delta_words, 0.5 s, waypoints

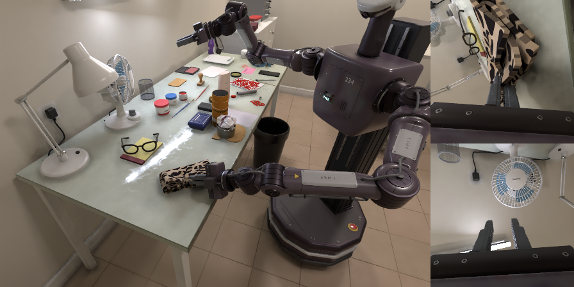R -146 275 1074, -94 34 0, 0 0 -100, 30. L -71 593 579, -83 39 40, 14 83 -54, 4. Camera 631, 0 60 80, 100 -1 0

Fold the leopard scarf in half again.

R away 1 L away 1 tipaway 0 open 16
